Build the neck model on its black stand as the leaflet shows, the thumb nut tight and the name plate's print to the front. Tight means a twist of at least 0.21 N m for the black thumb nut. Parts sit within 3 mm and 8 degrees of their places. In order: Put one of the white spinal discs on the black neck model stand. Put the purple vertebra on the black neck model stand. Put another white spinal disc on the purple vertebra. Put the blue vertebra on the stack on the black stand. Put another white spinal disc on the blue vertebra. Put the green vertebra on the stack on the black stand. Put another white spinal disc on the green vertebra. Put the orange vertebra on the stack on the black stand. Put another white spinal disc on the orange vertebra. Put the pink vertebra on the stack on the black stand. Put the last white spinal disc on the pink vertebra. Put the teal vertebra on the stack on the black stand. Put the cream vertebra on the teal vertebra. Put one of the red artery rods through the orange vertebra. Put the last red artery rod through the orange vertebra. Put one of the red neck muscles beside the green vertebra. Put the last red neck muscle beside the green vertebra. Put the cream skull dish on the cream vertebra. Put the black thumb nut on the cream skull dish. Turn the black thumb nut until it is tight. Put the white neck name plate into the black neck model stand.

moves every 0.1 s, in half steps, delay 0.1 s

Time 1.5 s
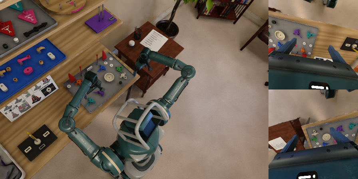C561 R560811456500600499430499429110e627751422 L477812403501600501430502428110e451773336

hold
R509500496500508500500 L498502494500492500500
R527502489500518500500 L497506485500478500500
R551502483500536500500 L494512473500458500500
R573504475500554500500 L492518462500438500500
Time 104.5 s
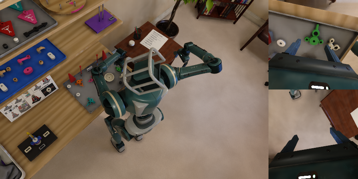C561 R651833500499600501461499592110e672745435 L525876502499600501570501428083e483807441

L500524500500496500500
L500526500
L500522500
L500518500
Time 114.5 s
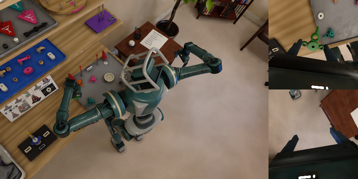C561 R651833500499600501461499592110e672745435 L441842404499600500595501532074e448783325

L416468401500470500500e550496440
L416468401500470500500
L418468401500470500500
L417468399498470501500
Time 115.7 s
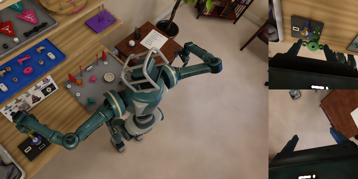C561 R651833500499600501461499592110e672744435 L386828341500600501566500575074e456782317

L474504476
hold
L498500501498500501500
hold
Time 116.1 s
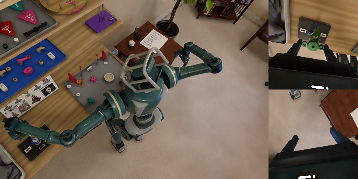C561 R651833500499600501461499592110e672744435 L381829336499600500567501575074e454782318

hold
hold
hold
L504502500
L508502499
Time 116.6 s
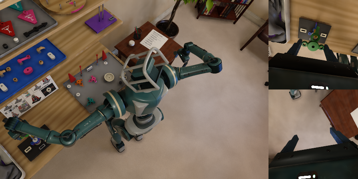C561 R651833500499600501461499592110e672744435 L381829336499600499567501575074e454782318

L512502498
L512502498
L512502498
L510502498
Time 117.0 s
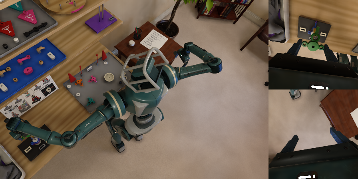C561 R651833500499600501461499592110e672744435 L383830336499600499567501575074e456781316

L506502498
L501504497
L499508498
L500510500
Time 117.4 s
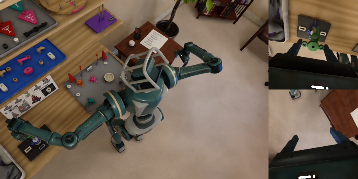C561 R651833500499600501461499592110e672744435 L384831335499600499567501575074e457781315

L500512500
L500512500
L500510500
L500510500
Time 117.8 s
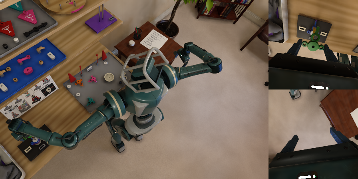C561 R651833500499600501461499592110e672744435 L384833335499600499567501575074e457781315

L500512500
L499512498
L499512498
L500510500
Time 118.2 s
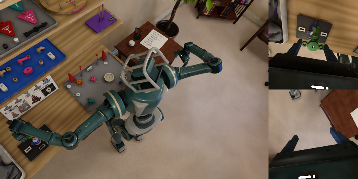C561 R651833500499600501461499592110e672744435 L384836335499600499567501575074e457781315

L500500500
hold
hold
hold
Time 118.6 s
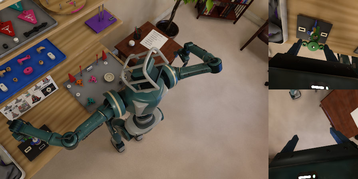C561 R651834500499600501461499592110e672744435 L384836335499600499567501575074e457781315

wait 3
L501500502
L501502504
L501504502
L502504499500498500500
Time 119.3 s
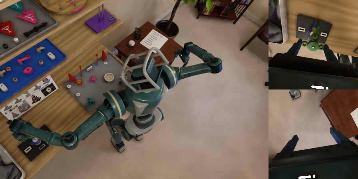C561 R651833500499600501461499592110e672744435 L384836336499600499567501575074e457781315

L502506499
L502506499
L502504499
hold
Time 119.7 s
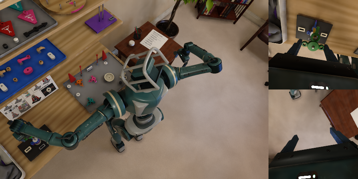C561 R651833500499600501461499592110e672744435 L384837336499600499566501575074e457781315

hold
L502514499500500500508
L500526500503500503500
L500530500511502511500
L500526500519502521500
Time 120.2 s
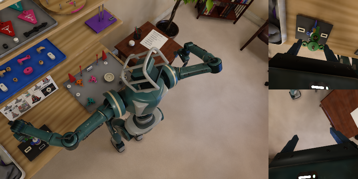C561 R651833500499600501461499592110e672744435 L384841336497600501566501575075e459781314

L501526502525500527500
L501528502526500531500
Re500500500 L498530501526500531500e555528464
L498530501528500530500e556540468
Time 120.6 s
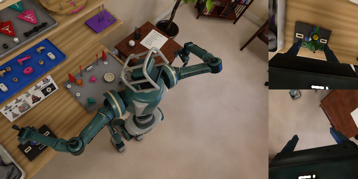C561 R651833500499600501461499592110e672744435 L384846336477596518566502575075e470785306

L499536503529500532500
L498544501527500533500
L500548500526500531500
L500550500526500529500
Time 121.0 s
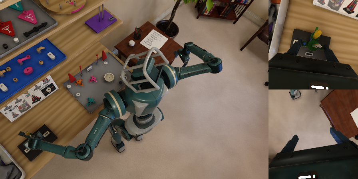C561 R651833500499600501461499592110e672744435 L384855336456582537566501575075e480796301

L501546502519500523500
L501536502512500515500
L501520502
hold
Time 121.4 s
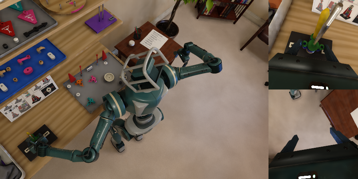C561 R651833500499600501461499592110e672744435 L384863336445570546565501576075e485806301

hold
hold
L500502500500500500514
L500502500500500500512
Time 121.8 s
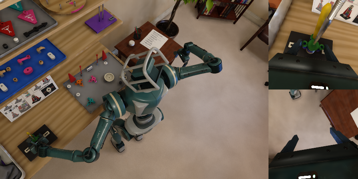C561 R651833500499600501461499592110e672744435 L384863336445570546565501576078e485807302

hold
L498498501
L506492493
L521480481
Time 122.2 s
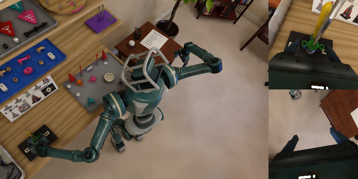C561 R651833500499600501461499592110e672744435 L384863336445570546565501576087e486806301

L546472487499500496500e544482481
L573468511495500491500e555458475
L586470542489502487503e550432475
L589476571485508484500e527416481
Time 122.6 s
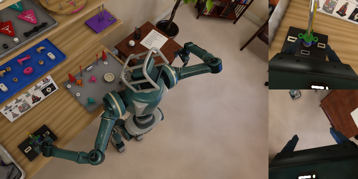C561 R651833500499600501461499592110e672744435 L398857338449574543565501576089e496797297

L585486594485516482497e497424493
L573500609483526483500e468436501
L563510615481534484497e444458510
L557518617481542484500
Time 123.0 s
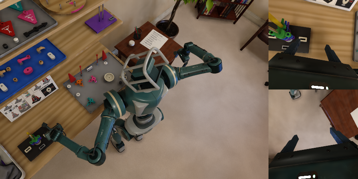C561 R651833500499600501461499592110e672744435 L413856356463584540575502566083e494786296

L551520618482546486497
L549524618479546489500e395492546
L547522619477546489497e390506559
L544520618478546491500
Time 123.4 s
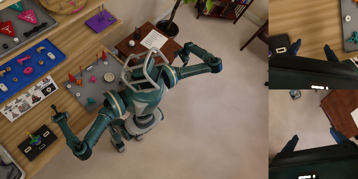C561 R651834500499600501461499592110e672745435 L425861385486593533594502533077e469782306

L542520617478546493497
L543522614477546496500
L543522614476546498497
L540522613475546501500
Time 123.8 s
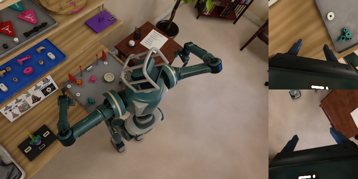C561 R651833500499600501461499592110e672745435 L435866409499598519600501499071e446786328

L542524610477546502497
L541530609478544504500e444520653
L533534588482536504497
L520538559489524504500
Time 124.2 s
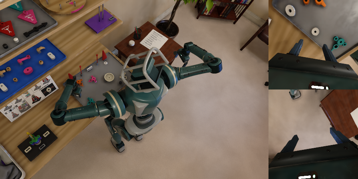C561 R651833500499600501461499592110e672744435 L443872430500600503595501468065e434790359

L511534528494512502497
hold
L501502502500502500497
hold
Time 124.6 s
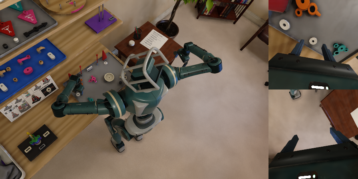C561 R651833500499600501461499592110e672744435 L445876434499600500593501463059e433792365

L500500500502500499497
hold
L500500500500500500497
hold
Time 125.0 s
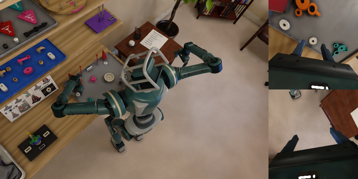C561 R651833500499600501461499592110e672744435 L444876434499600500593501463053e433792365

L500500500500500500497
hold
L500500500500500500497
hold
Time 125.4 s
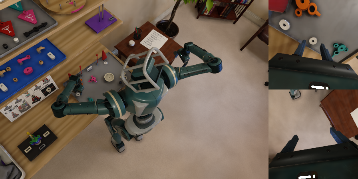C561 R651833500499600501461499592110e672744435 L445876434499600500593501463047e433792365

L500500500500500500497
L500510500
L500528500
L500540500
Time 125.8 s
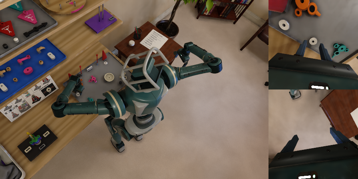C561 R651833500499600501461499592110e672744435 L445879434499600500593501463044e433793366

L498540501
L499528498
L499512498501500502503
hold
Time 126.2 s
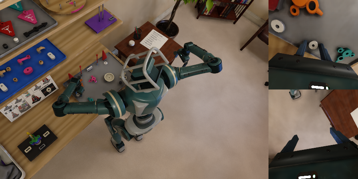C561 R651833500499600501461499592110e672744435 L444885434499600500593501463046e433796367

L500500500500500500497
hold
hold
L500500500500500500460
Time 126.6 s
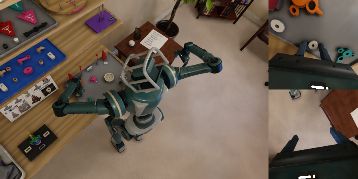C561 R651833500499600501461499592110e672744435 L444885434499600500593501463043e433796367

L500500500500500500460
L500500500500500500466
hold
L500494500
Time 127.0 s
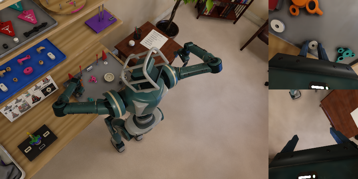C561 R651833500499600501461499592110e672744435 L444885434499600500593501463031e433796367

L499474498500498500500
L495450491500494500500
L482426468500486500500
L468412444500476500500
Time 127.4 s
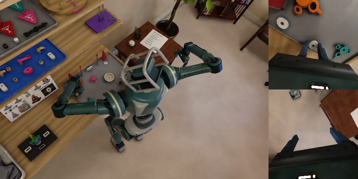C561 R651834500499600501461499592110e672744435 L443875431498600500595502468031e434792361

L457420420500464500500
L450434406500458500500
L447442398497456499500
L444442397497454499500
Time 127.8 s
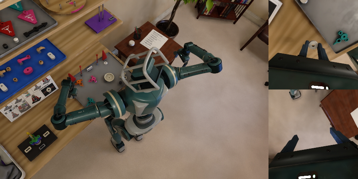C561 R651833500499600501461499592110e672744435 L432859412498600500600502496031e440786339

L443440400500454500500
L443438400500454500500e550496423
L445442399498456501500e548502435
L445442399498456501500e547504448
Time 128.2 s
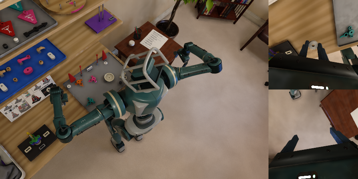C561 R651834500499600501461499592110e672745435 L420847391498600500596501529031e451785322

L445442399499456498500e542506459
L445442399499456498500e534506466
L442446396498458501500e530504472
L439454395498462501500e521504481
